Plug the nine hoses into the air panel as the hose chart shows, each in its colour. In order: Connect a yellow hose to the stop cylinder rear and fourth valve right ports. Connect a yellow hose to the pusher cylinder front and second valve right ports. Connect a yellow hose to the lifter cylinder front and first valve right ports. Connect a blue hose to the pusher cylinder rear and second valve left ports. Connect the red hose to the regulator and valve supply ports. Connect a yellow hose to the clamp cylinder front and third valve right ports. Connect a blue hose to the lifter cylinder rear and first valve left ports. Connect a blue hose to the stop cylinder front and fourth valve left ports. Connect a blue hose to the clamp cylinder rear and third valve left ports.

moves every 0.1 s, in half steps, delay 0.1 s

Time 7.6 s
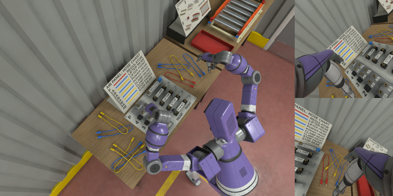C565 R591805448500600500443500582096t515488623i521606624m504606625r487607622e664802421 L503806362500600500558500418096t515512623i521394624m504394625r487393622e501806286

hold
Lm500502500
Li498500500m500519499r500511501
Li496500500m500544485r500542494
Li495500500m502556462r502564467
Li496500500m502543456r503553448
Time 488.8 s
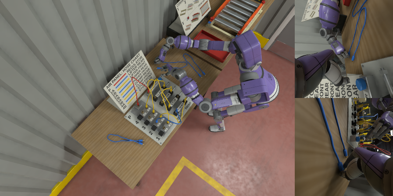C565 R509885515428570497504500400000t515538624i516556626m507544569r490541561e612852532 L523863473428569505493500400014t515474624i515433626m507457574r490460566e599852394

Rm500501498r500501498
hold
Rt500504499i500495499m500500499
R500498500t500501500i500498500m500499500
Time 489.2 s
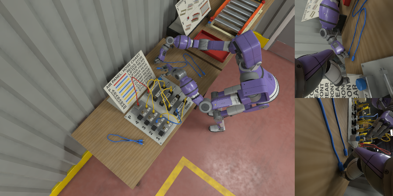C565 R509885515428570497505500400000t515538624i516556626m507544566r490541559e612852532 L523863473428570505493500400014t515474624i515433626m507457574r490460566e599852394

Rt500499500i500501500m500499501r500499501
R500496500t500499500i500502500
R500494500t500498500
R505484498500508500500t500498500i500503500
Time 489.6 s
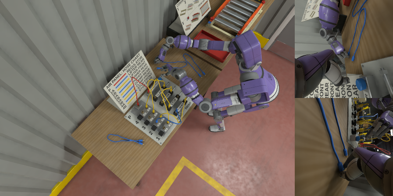C565 R509885515428570497504500400000t515536624i516557626m507544567r490541559e612852532 L523863473428570505493500400014t515474624i515433626m507457574r490460566e599852394

R513474495500518500500t500494500i499506500m500500501r500500501
R521466493500526500500t500492500i499509500m500499503r500500503 L502500501
R525462490500530500500m500499504r500500505
R521466490500526500500m500499504r500500505
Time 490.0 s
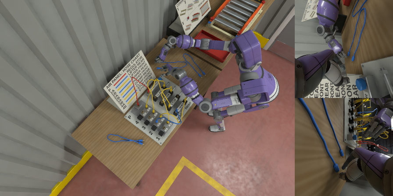C565 R512880515429570506493501400006t515531624i516562626m507543568r490540560e617855536 L523863473428570505493500400014t515474624i515433626m507457574r490460566e599852394

R515474492497520501500t500498500
Rm500500502r500500502
R503496499500504500500
Rm499501502
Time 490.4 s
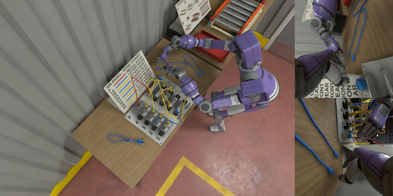C565 R515874513430570516478500402012t515527624i515567626m507542572r490540565e622857540 L523863473428570505493500400014t515474624i515433626m507457574r490460566e599852394

hold
hold
hold
hold
Re502488514
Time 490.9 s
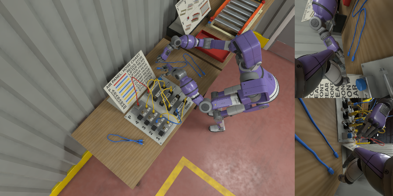C565 R515874513430570516478500402013t515527624i515567626m506543574r490540566e622857540 L523863473428570505493500400014t515474624i515433626m507457574r490460566e599852394

Re503474526
Re505466531
Re503462530
R501500498e502462528
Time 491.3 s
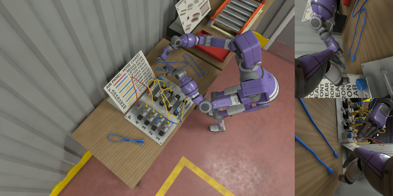C565 R515874513430570516478500403013t515527624i515567626m506543574r490540566e622853544 L523863473428569505493500400014t515474624i515433626m507457574r490460566e599852394

Re501462525
R500500500e501464521
Re501476512
hold
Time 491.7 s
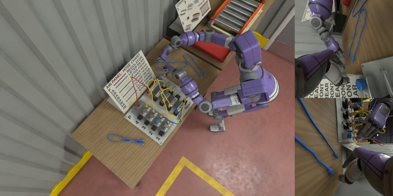C565 R515874513430570516478501403013t515527624i515567626m506543574r490540566e622845549 L523863473428569505493500400014t515474624i515433626m507457574r490460566e599852394

hold
hold
hold
R501506503500494500500
R502514505500488500500
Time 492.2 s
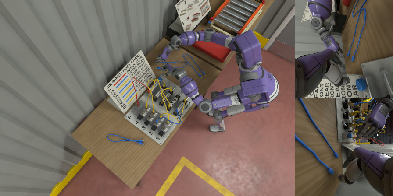C565 R515874513430570516478500402013t515527624i515567626m506543574r490540566e622843550 L523863473428570505493500400014t515474624i515433626m507457574r490460566e599852394

R503526508502482501500
R503532508502478501500
R501534507502480501500
R502530505500486500500
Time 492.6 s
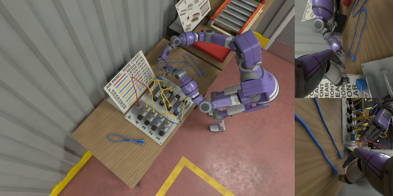C565 R516879514428569508490501401013t515527624i515567626m506543574r490540566e622846548 L523863473428570505493500400014t515474624i515433626m507457574r490460566e599852394

R502528501501492498500
R500524500
R500518500
R500512500
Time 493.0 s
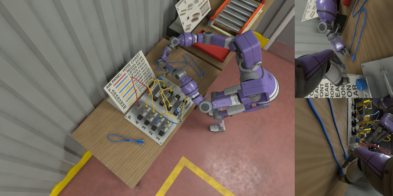C565 R516885515428570503497502400013t515527624i515567626m506543574r490540566e621848546 L523863473428570505493500400014t515474624i515433626m507457574r490460566e599852394

hold
Ri500500499
hold
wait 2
Rt500501500
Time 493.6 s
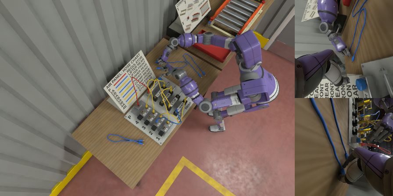C565 R516886515428569503497501400013t515527624i515567625m506543574r490540566e621848546 L523863473428569505493500400014t515474624i515433626m507457574r490460566e599852394

Rt501505499i501495499m500500499r500500499
Rt501510498i502491498m500500497r500500497
Rt501512497i502488497
Ri501491498m500500497r500500497
Rt500500501i500498500m500500497r500500497
Rt500497501i500501501m500500497
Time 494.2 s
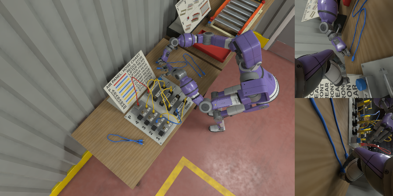C565 R516886515428569503497501400003t515535623i516562624m506543571r490540563e621848546 L523863473428569505493500400014t515474624i515433626m507457574r490460566e599852394

R501504503t501508498i502491498m500500497r500501498
Rt503521491i504480492m500500497r500501498
Rt503529487i505472486m500500497r500501498
R501504503t503526488i505472486m500500497r500501497
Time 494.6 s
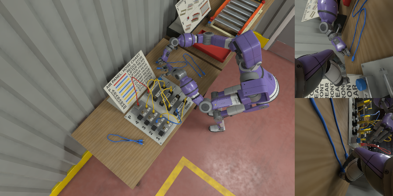C565 R516885515428569503497501400002t515536623i516562624m506544567r490541560e621848546 L523863473428569505493500400014t515474624i515433626m507457574r490460566e599852394

Rt503526488i504470485
Rm500501498r500501498
Ri505471486
Rt505527488m500501498r500501499
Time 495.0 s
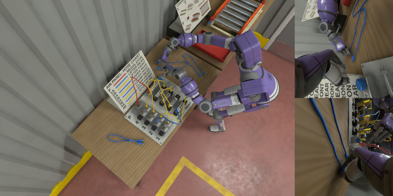C565 R516885515428569503497501400000t515537622i517561624m506544564r490542557e621848546 L523863473428569505493500400014t515474624i515433626m507457574r490460566e599852394

hold
hold
Rt504521491i504478490
Rt501507498i501492498
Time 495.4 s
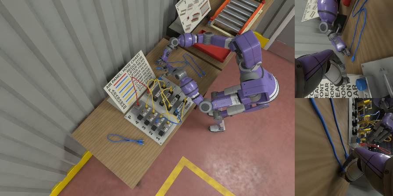C565 R516885515428569503497501400001t514537623i516561624m506545562r490543556e621848546 L523863473428569505493500400014t515474624i515433626m507457574r490460566e599852394

Rt500499500i499500500
Rt501498500i495502500
Rt501499500i498502500
Rt501499500i500503500
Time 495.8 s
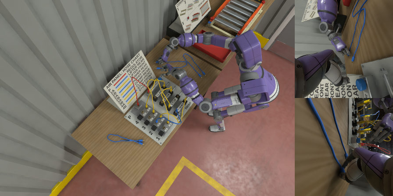C565 R516885515428569503497501400004t514534623i517561624m506545562r490543556e621848546 L523863473428569505493500400014t515474624i515433626m507457574r490460566e599852394

Ri500503500
Rt500500499
Rt500500499i500503500
Ri500503501
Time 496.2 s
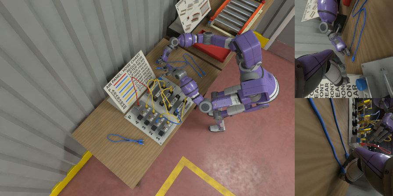C565 R516885515428569503497501400006t515533623i516562624m506545562r490543556e621848546 L523863473428569505493500400014t515474624i515433626m507457574r490460566e599852394

Ri500504501
Rt501494502i499506502m500499512r500497510
Rt501498501i499503501
Rt501503500i500498500m500499508r500498506
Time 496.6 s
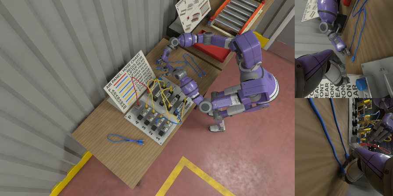C565 R516885515428569503497501400007t515532623i516564624m506544564r490542558e621848546 L523863473428569505493500400014t515474624i515433626m507457574r490460566e599852394

Rt500497501i499502501m500500502r500500503
Rt499500501i499501501m500500501
R501504498t500502501i500499501
Ri500497500
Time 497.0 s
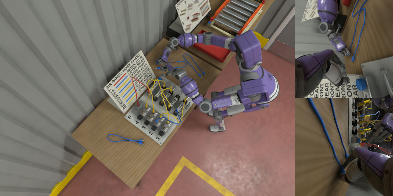C565 R516885515428569503497501400009t515529624i515565625m506543573r490540566e621848546 L523863473428569505493500400014t515474624i515433626m507457574r490460566e599852394

R501504498t500505500i500496500
R503506499t500505500i500495500
hold
Rt501505498i501494498
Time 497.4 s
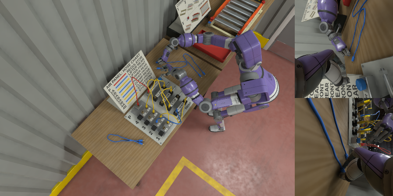C565 R516885515428569503497501400004t515534625i515563626m506543574r490540566e621848546 L523863473428569505493500400014t515474624i515433626m507457574r490460566e599852394

Rt502517493i503482493m500500498r500500497
Rt504529487i506470486m500500497
Rt504532484i507467483r500500497
Rt504530485m500500497r500500497
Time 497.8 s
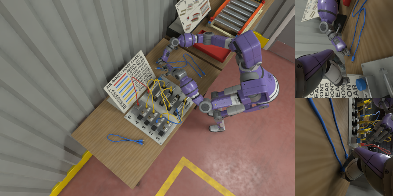C565 R516885514428569503497501400001t515537623i515562625m506544573r490540564e621849546 L523863473428569505493500400014t515474624i515433626m507457574r490460566e599852394

Rt504529486i507467483m500500497r500500497
Rm500500497r500500497
R500500500500500500500m500500497r500500497
hold
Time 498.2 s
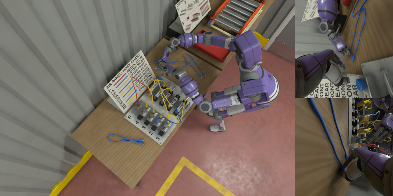C565 R516885514428569503497501400000t514538623i515562625m506544569r490540561e621849546 L523863473428569505493500400014t515474624i515433626m507457574r490460566e599852394

Rm500500497r500501497
hold
Rt504525489i505471487m500500498
Rt502511496i502487496m500500501r500500501
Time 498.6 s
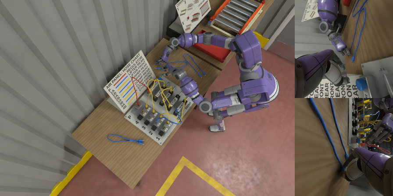C565 R516885515428569503497501400000t514538623i515562625m507544566r490541557e621849546 L523863473428569505493500400014t515474624i515433626m507457574r490460566e599852394

Rt500499500i499500500r500499502
Rt500499500i499501500
Rt500499500i499502500
Rt500499500i500502500
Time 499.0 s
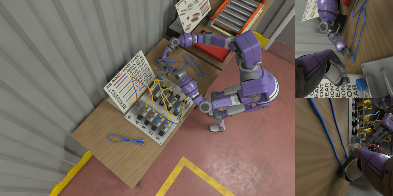C565 R516885515428569503497501400003t514536624i515563626m507544567r490540559e622849546 L523863473428569505493500400014t515474624i515433626m507457574r490460566e599852394

Rt500496500i500504500m500500501
Rt501492500i500505499m500499503r500500503
Ri500506500m500500505r500500505
Rt501495501i500505500m500500505r500500505
